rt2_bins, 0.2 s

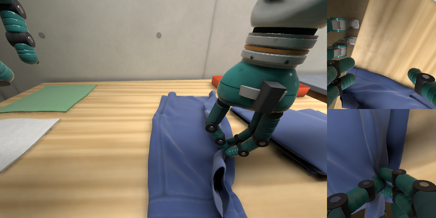R 301 -196 87, 3 3 -100, -58 -82 -4, 0, tips 0 -6 145, 12 4 147, -12 4 147. L 375 76 242, 0 0 -100, 100 5 0, 69, tips 0 44 146, 12 -43 147, -12 -42 146. Base. Head -20 32. Camera 192 -31 264, 80 -29 -53, -34 -94 0

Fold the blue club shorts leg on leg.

0 124 122 125 148 116 127 254 128 128 128 128 128 128 128 128 128 128 128 128 128 128 128 114 128 128 128 128 128 128 128 128 128 128 128 128 128 128
